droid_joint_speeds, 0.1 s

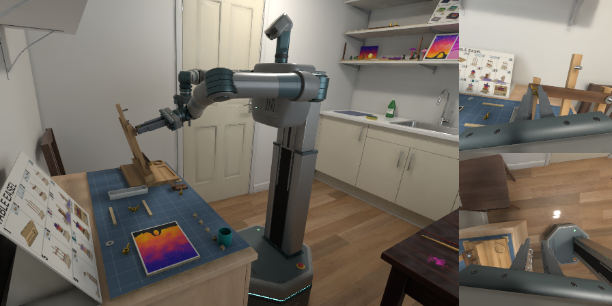R joints 91 78 -91 138 90 -90 -15, 392 -379 1016, 0 0 -100, -97 26 0, 30. L joints 92 -2 -114 101 17 -95 -48, 712 -112 1067, 96 0 -28, 8 -96 27, 14. Torso joints 761. Base. Camera 950 983 1324, -51 -80 -31, -85 52 5

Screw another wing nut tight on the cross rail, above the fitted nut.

[0.00, 0.00, 0.00, 0.00, 0.00, 0.00, 0.00, 0.77, 0.48, -0.32, -0.58, -0.01, 0.44, 0.28, -1.52, 1.00, 0.000, 0.000, 0.000, 0.00]
